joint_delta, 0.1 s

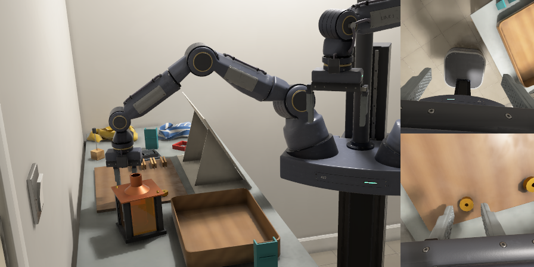R joints 47 46 -17 61 1 58 -81, 365 -674 64, -1 0 -100, -40 92 0, 42. L joints -37 32 0 75 -16 86 39, 446 2 354, 0 0 -100, 0 -100 0, 110. Torso joints 593. Base. Camera 1642 215 700, -86 -41 -30, -42 91 -6

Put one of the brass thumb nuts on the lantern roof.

R501506501498500496500510 B500500500
